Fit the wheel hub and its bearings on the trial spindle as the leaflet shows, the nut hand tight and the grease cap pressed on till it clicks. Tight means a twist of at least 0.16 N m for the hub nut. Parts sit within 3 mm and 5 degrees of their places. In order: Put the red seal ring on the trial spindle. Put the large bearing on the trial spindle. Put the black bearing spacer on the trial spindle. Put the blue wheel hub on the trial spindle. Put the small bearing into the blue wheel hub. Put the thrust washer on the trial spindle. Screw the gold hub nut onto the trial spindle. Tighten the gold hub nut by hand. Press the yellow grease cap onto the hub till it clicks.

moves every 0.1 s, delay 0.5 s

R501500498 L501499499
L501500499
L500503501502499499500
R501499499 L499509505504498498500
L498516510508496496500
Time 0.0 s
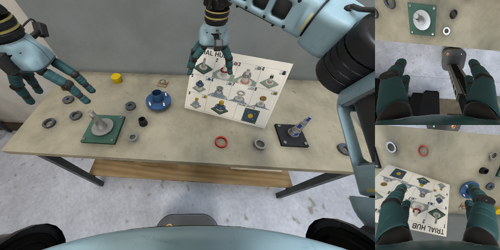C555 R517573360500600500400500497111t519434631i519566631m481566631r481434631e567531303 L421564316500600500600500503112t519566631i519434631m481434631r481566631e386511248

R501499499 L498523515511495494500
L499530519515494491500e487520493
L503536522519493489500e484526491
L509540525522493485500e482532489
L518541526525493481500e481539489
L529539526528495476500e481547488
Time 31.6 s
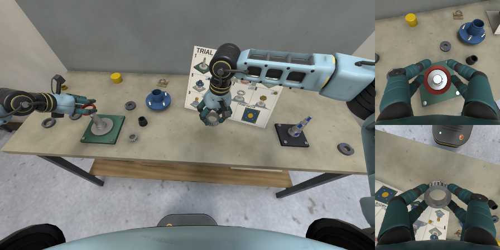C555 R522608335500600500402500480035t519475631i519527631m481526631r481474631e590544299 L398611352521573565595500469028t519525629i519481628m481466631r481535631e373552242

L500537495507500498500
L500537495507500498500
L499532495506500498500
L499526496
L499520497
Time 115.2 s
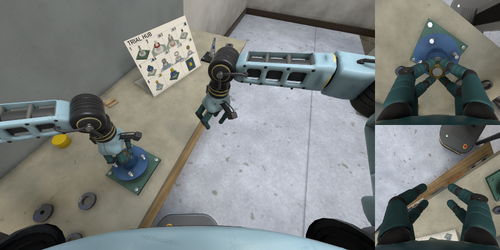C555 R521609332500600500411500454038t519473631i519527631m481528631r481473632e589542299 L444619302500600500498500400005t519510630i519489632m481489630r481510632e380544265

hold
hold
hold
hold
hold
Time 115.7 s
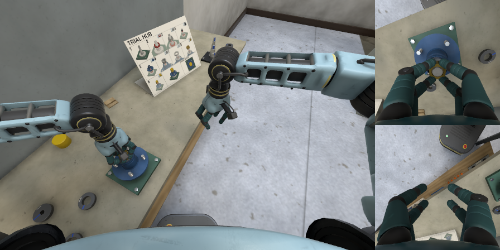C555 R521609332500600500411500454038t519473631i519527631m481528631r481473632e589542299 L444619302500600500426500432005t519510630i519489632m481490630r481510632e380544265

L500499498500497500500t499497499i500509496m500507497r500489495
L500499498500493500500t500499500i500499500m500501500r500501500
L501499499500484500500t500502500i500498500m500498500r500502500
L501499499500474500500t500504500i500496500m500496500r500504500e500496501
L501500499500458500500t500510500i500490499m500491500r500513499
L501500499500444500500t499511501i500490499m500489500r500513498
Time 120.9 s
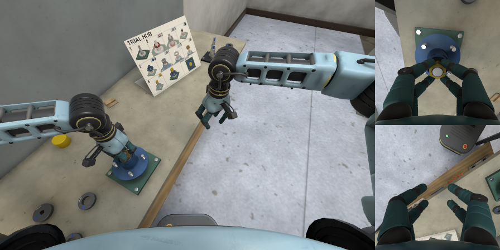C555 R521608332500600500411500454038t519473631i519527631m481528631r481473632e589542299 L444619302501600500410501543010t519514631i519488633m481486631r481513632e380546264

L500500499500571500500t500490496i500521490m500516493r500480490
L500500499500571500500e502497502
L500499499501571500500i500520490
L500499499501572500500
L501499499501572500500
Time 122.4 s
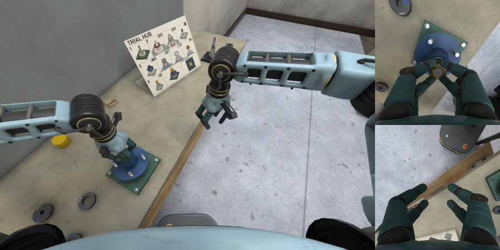C555 R521608332500600500411500454038t519473631i519527631m481528631r481473632e589542299 L444619302500600500599500487005t519511630i519490632m481490630r481511632e380545264

L501499498500571500500
L501499498500571500500
L500499498500571500500
L500499498500569500500e502497502
L500499498500564500500
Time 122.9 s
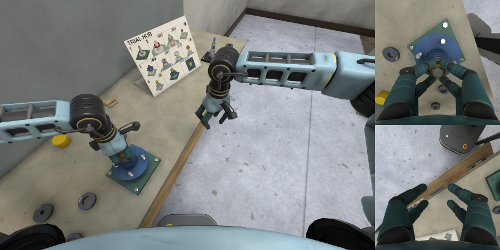C555 R521609332500600500411500454038t519473631i519527631m481528631r481473632e589542299 L444619302500600500545500411005t519511630i519490632m481490630r481511632e380545264

L500499499500552500500
L500499499500539500500
L500499499500524500500
hold
hold
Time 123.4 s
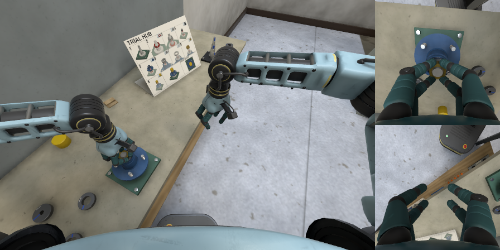C555 R521608332500600500411500454038t519473631i519527631m481528631r481473632e589542299 L444619302500600500453500412005t519511630i519490632m481490630r481511632e380544264

hold
hold
hold
L500499498500497500500t500496499i500510496m500507498r500490496
L500499498500493500500t500499500i500499500m500501500r500501500
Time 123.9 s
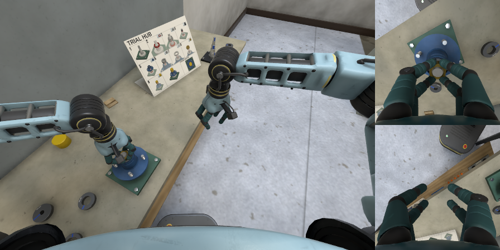C555 R521609332500600500411500454038t519473631i519527631m481528631r481473632e589542299 L444620302501600500420500440005t519511630i519490632m481490630r481511632e380543265

L500499498500484500500t500502500i500498500m500498500r500502500
L500499499500474500500t500504500i500496500m500496500r500504500
L500500499500458500500t500510500i500489498m500492499r500510499
L501500499500444500500t499511501i500488498m500490500r500511499e500499501
L501500499500433500500t499506501i500490498r500510499
L501499499500429500500t499501501i500495499m500497501r500504500
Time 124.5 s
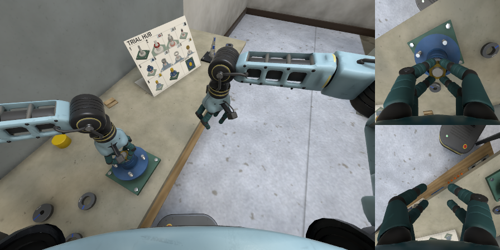C555 R521609332500600500411500454038t519473631i519527631m481528631r481473632e589542299 L444619302501600500422500437007t519511630i519488633m481488631r481512632e380544265

L500499499500427500500i500501500r500499500
L500499499500427500500t500499500i500503500m500501500
L500499499500427500500e501500501
L501500499500427500500
L501500498500427500500r500499500
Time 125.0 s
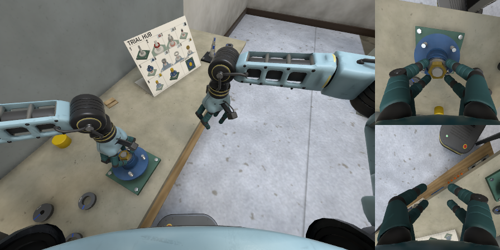C555 R521609332500600500411500454038t519473631i519527631m481528631r481473632e589542299 L444620302501600500476500403029t518522631i519477631m481479631r481523631e380544265

L501500499500427500500
L500499499500427500500e500501500
L500499499500427500500
L501499499500427500500
L501500498500427500500
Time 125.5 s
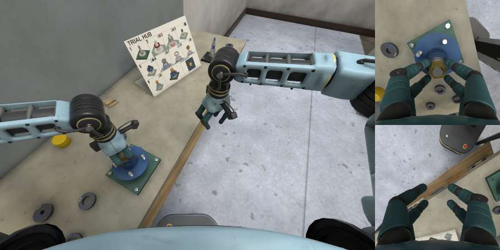C555 R521609332500600500411500454038t519473631i519527631m481528631r481473632e589542299 L444620302501600500568500427026t518521631i519479631m481479631r481521631e380545264

L501500499500427500500e500500501
L500500499500427500500
L500499499500426500500
L501499499500426500500
L501499499500427500500e500500501
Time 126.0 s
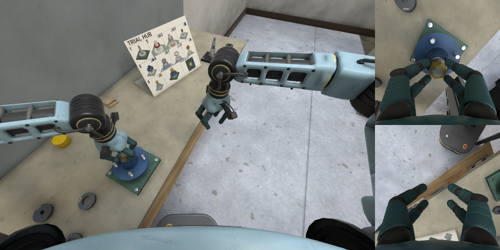C555 R521609332500600500411500454038t519473631i519527631m481528631r481473632e589542299 L444619302501600500599499517026t518521631i519479631m481479631r481521631e380545264

L501499499500427500500
L501500499499427500500
L501500499499427500500
L500500499499427500500e502500502
L500499499500427500500
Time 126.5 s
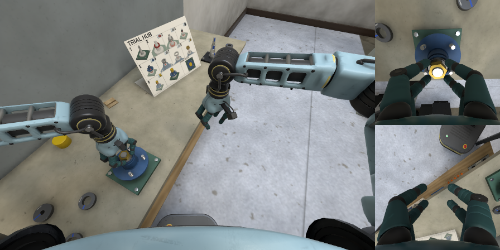C555 R521609332500600500411500454038t519473631i519527631m481528631r481473632e589542299 L444620302501600501539499592026t518521631i519479631m481479631r481521631e380546264

L500499499500430500500
L501499498500436500500
L501500499500448500500
L501500499500461500500
L500500499500476500500
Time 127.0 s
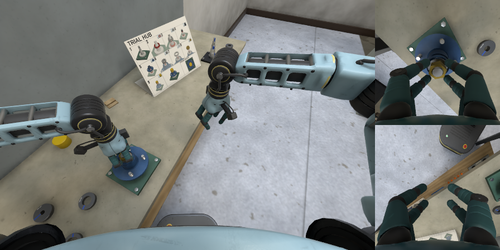C555 R521609332500600500411500454038t519473631i519527631m481528631r481473632e589542299 L444620302500600500444500583026t518521631i519479631m481479631r481521631e380547264

hold
hold
hold
hold
hold
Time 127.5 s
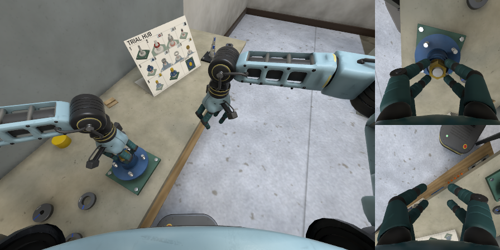C555 R521608332500600500411500454038t519473631i519527631m481528631r481473632e589542299 L444619302500600500402500522026t518521631i519479631m481479631r481521631e380547264

L501499499500501500500t500495500i500504500m500505500r500495500
L501499499500502500500
L501499499500504500500t500495500r500495500
L501499499500506500500t500495500i500504500m500505500r500495500
L501500499500509500500t500495500i500504500m500504500r500495500
L500500499500513500500t500495500m500505500r500495500e502497502
L500500499500522500500t500501500i500504501m500499500r500494500
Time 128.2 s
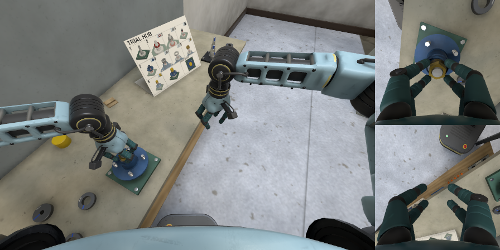C555 R521608332500600500411500454038t519473631i519527631m481528631r481473632e589542299 L444619302500600500401500515024t518520631i519479631m481480631r481520631e380547264

L501499499500532500500i500504501m500499500r500494500
L501500499500546500500t500502500i500502500r500496499
L501500499501558500500t500494498i500505498m500507498r500493497
L501500498501566500500t500489496i500511494m500514495r500487493e502498502
L501500498501569500500t500487495i500516492m500518492r500483491
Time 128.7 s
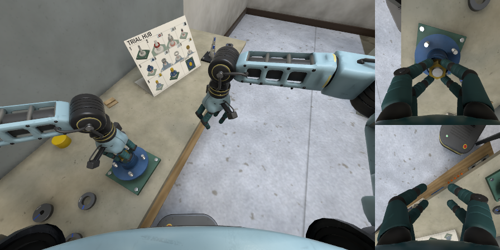C555 R521608332500600500411500454038t519473631i519527631m481528631r481473632e589542299 L444619302500600500403500524012t518513631i519485631m481486631r481514632e380547264

L501499498500571501500m500516493
L501499498500571501500
L500498498500571500500i500513494e502497502
L500498499500571500500
L500498499501571500500
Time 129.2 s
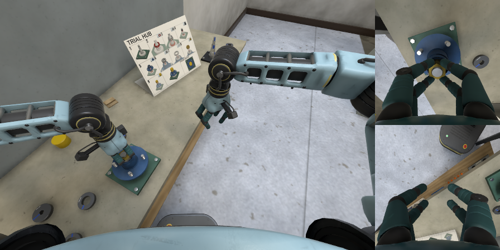C555 R521608332500600500411500454038t519473631i519527631m481528631r481473632e589542299 L444619302501600500435500576008t519511631i519487631m481488631r481511631e380546264

L500499499501572500500
L500499499501572500500e501498501
L500499499500572500500
L500498499500571500500
L500498499500571500500e502497502
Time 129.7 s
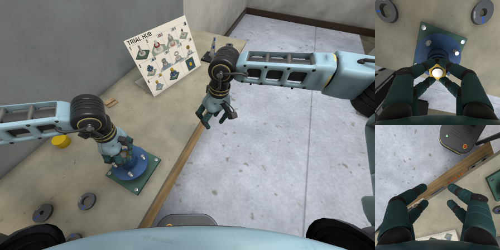C555 R521608332500600500411500454038t519473631i519527631m481528631r481473632e589542299 L444620302500600500525500597005t519509630i519489630m481489630r481510631e380546264

L500498499501571500500
L500499499501572500500
L500499499500572500500
L500499499500571500500e502497502
L500499499500571500500
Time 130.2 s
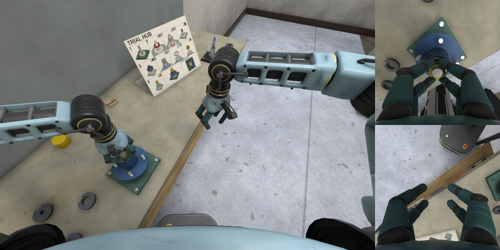C555 R521608332500600500411500454038t519473631i519527631m481528631r481473632e589542299 L444620302500600500594500534005t519509630i519489630m481489630r481510631e380545264

L500498499500571500500
L500498499500572500500
L500499499500572500500e500496501
L500499499500571500500
L501498499500571500500
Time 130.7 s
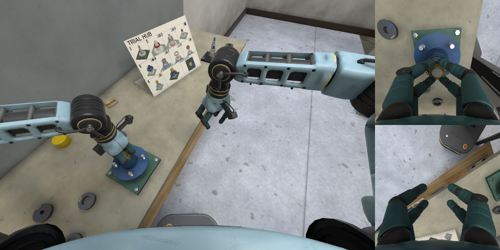C555 R521608332500600500411500454038t519473631i519527631m481528631r481473632e589542299 L444620302500600500581500442005t519509630i519488630m481489630r481510631e380545265

L501498499500568500500
L501498499500564500500
L501498499500552500500
L501498499500539500500
L501498499500524500500
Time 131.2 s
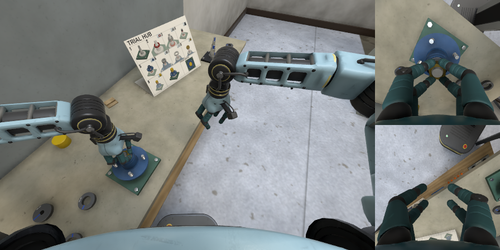C555 R521609332500600500411500454038t519473631i519527631m481528631r481473632e589542299 L444620302500600500498500400005t520509630i519488630m481490630r481510631e380544265

hold
hold
hold
hold
hold
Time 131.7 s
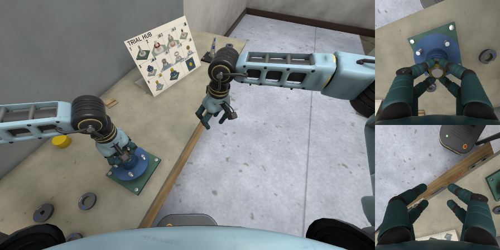C555 R521609332500600500411500454038t519473631i519527631m481528631r481473632e589542299 L444620302500600500426500432005t520509630i519488630m481490630r481510631e380544265

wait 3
L501497499
hold
hold
L501497499500497500500t499492497r500485493
L501497499500493500500t499496498i500508496m500508496r500491495e501497501
L501498499500484500500t499505500i500498499m500498499r500502499
L501498499501474500500t499510501i500492501m500491501r500509500
L501498499500457500500t499511501i500491501m500490501r500510501
L500498499500442500500t499509501i500491501m500490501r500510501e500499500
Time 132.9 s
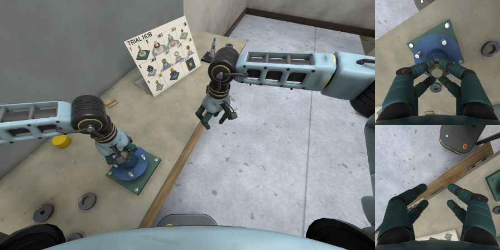C555 R521609332500600500411500454038t519473631i519527631m481528631r481473632e589542299 L444620302500600500420500441005t520509630i519488630m481490630r481510631e380544265

L500500498500431500500t500504501i500495501m500495501r500508501
L500500499500426500500t500501500i500498500m500499500r500504500
L501500499500424500500t500499500i500501500r500500499
L501499499500424500500i500501500r500498500e499501500
L500499499500424500500
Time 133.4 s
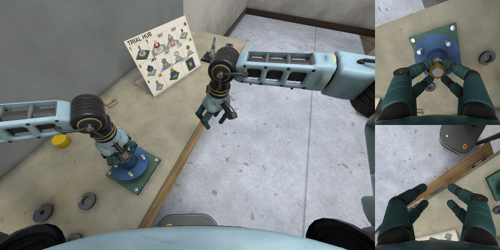C555 R521609332500600500411500454038t519473631i519527631m481528631r481473632e589542299 L444620302500600500437500423019t519518631i519483630m481483631r481517631e380544265

L500499499500424500500
L500499499500424500500r500499500e500501500
L501500498500424500500
L501500498500424500500
L501500498500424500500e501501501
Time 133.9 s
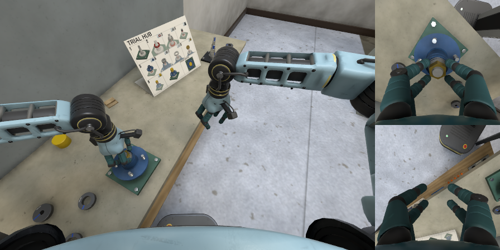C555 R521608332500600500411500454038t519473631i519527631m481528631r481473632e589542299 L444620302500600500529500404026t518521631i519479631m481479631r481522631e380544265

L501499499500424500500
L501499499500424500500
L501499499500424500500e502500502
L500499499500423500500
L500499499500423500500
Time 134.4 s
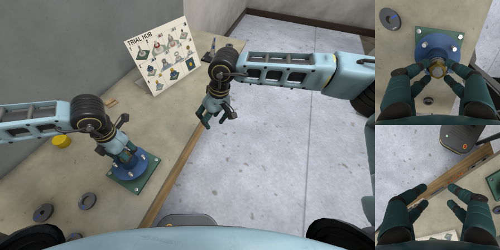C555 R521609332500600500411500454038t519473631i519527631m481528631r481473632e589542299 L444620302500600500597499476025t518521631i519479631m481479631r481521631e380545264

L500499499500424500500
L501500499500429500500e501500502
L501500499499435500500
L501500499499447500500
L501500499500460500500
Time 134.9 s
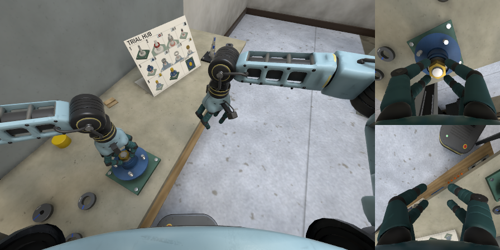C555 R521608332500600500411500454038t519473631i519527631m481528631r481473632e589542299 L444619302501600500570499571025t518521631i519479631m481479631r481521631e380545264

L500499499500476500500
L500499499
hold
hold
hold
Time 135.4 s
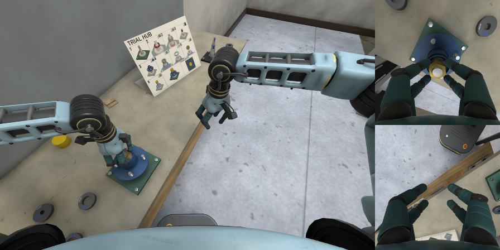C555 R521609332500600500411500454038t519473631i519527631m481528631r481473632e589542299 L444620302501600500484500599025t518521631i519479631m481479631r481521631e380546264

hold
hold
L501500499
L500501499
hold
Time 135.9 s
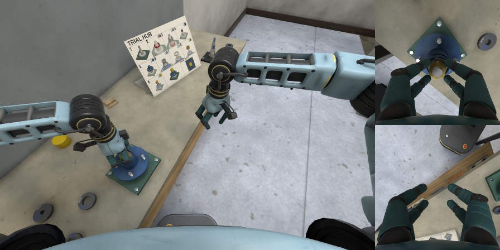C555 R521609332500600500411500454038t519473631i519527631m481528631r481473632e589542299 L444620302501600500464500593025t518521631i519479631m481479631r481521631e380546264

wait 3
Lt500495500i500505500m500505500r500495500
L501499499500502500500
L501499499500504500500t500494500i500505500r500495500
L501499499500506500500t500494500i500505500m500505500r500495500
L501500499500509501500t500494500i500505500m500505500r500494500
L500500499500513501500t500494500i500505500m500505500r500494500
L500500499500522500500t500500499i500506500m500499500r500494500
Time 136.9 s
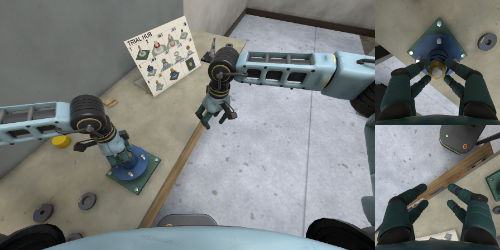C555 R521609332500600500411500454038t519473631i519527631m481528631r481473632e589542299 L444620302501600500464500593024t518520631i519480631m481480631r481520631e380547264

L500500498500532500500t500501499i500506499r500493499
L500500498500545500500i500507499r500493499e502497502
L500500498501557500500i500507499r500492499
L500500499501565500500i500507499
L500500499501568500500t500498499i500507497m500505498r500492496
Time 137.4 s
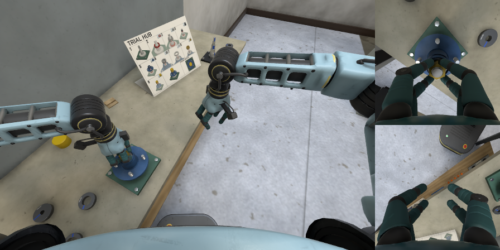C555 R521609332500600500411500454038t519473631i519527631m481528631r481473632e589542299 L444620302500600500472500596010t518512632i519486632m481486631r481514632e380547264

L500500499500570500500t500491496i500516492m500514494r500483491
L500500499500570500500t500486494i500524487m500522490r500474486e500497501
L500500499500570500500t500485493i500525485m500521490r500472484
L500499499501570500500i500525486
L500499499501570500500t499488495
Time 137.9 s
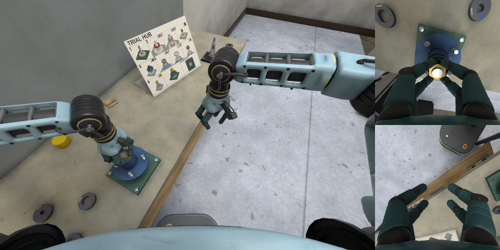C555 R521609332500600500411500454038t519473631i519527631m481528631r481473632e589542299 L444620302500600500532500595008t519513631i519489633m481484631r481512633e380546264

L500499499500570500500t499489495i500524487r500474486e502498502
L500499499500570500500
L500499499500570500500
L500499499501570500500e501497501
L500499499501569500500
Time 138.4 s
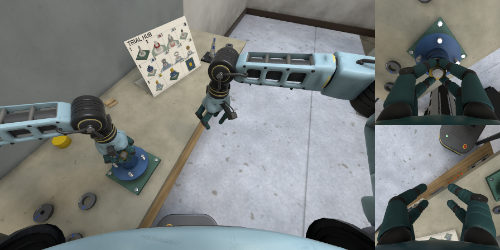C555 R521609332500600500411500454038t519473631i519527631m481528631r481473632e589542299 L444621302500600500596500529002t519509629i519491631m481489629r481511632e380546264

L500499499501562500500
L500499499500552500500
L500499499500540500500
L500499499500530500500
L500499499500524500500
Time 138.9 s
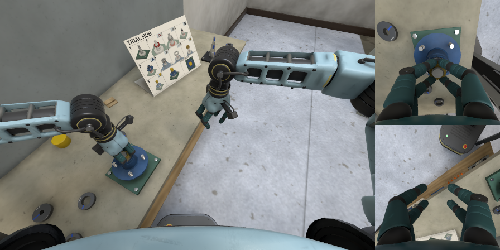C555 R521608332500600500411500454038t519473631i519527631m481528631r481473632e589542299 L444620302500600500579500439002t519509629i519491631m481490629r481511632e380545264

L500499499500520500500
L500499499500519500500
L500499499500519500500e500495501
L500499499500519500500
L500499499500519500500
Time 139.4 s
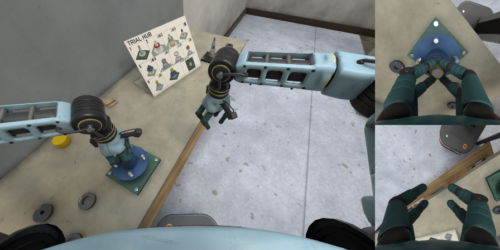C555 R521609332500600500411500454038t519473631i519527631m481528631r481473632e589542299 L444620302500600500522500402002t519509629i519491631m481490629r481510632e380545265

L500499498500519500500
L500499498500519500500
L500499498500520500500
L500499498500519500500
L500499498500516500500
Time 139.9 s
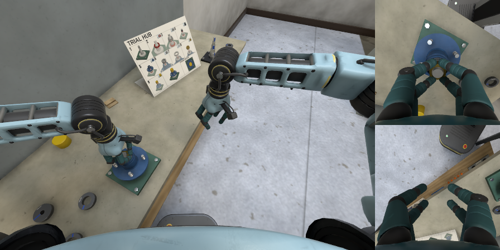C555 R521609332500600500411500454038t519473631i519527631m481528631r481473632e589542299 L444621302500600500495500400002t519509629i519491631m481490629r481510632e380544265

L500499498500512500500
L500499498500509500500
L500499498500508500500
L500499498501507500500
L500499498501507500500
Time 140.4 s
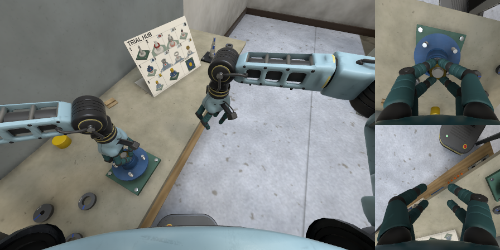C555 R521609332500600500411500454038t519473631i519527631m481528631r481473632e589542299 L444621302500600500470500405001t520508629i519491631m481491629r481510632e380544265

L500499498500507500500
L500499498500507500500
L500499498500507500500
L500499498500507500500
L500499498500507500500
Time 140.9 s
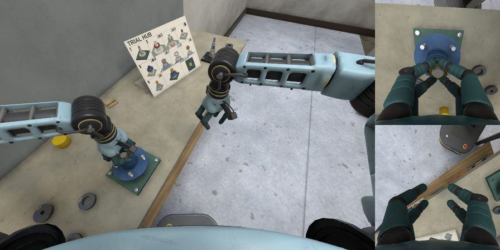C555 R521609332500600500411500454038t519473631i519527631m481528631r481473632e589542299 L444621302500600500458500409001t520508629i519490632m481492629r481510632e380544265

L500499498500507500500
L500499499500498500500
hold
hold
hold
